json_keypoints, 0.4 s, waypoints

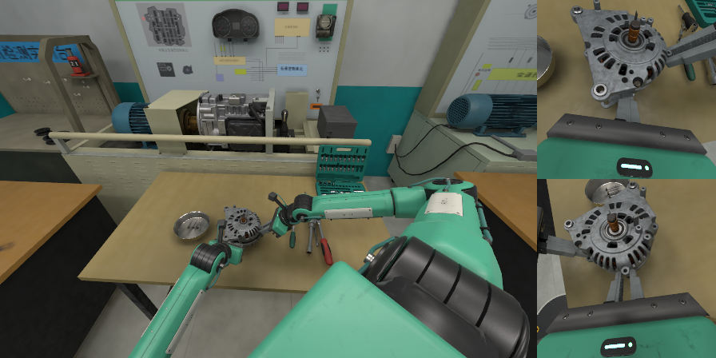R 509 -387 90, 56 35 -75, 52 -85 0, 13. L 529 -270 70, 35 -62 -71, -87 -49 0, 0. Camera 119 -61 734, 59 -52 -62, -67 -75 0
{"right": {"points": [442.0, -428.5, 180.2, 500.4, -373.1, 89.7, 517.5, -401.0, 89.6]}, "left": {"points": [487.4, -195.9, 154.4, 520.1, -274.8, 69.6, 537.6, -265.0, 69.6]}}

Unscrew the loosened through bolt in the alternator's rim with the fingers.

{"right": {"points": [441.8, -428.3, 180.4, 503.5, -378.5, 89.8, 513.9, -395.5, 89.7]}, "left": {"points": [485.0, -197.4, 154.0, 517.4, -276.6, 69.4, 535.2, -266.8, 69.4]}}
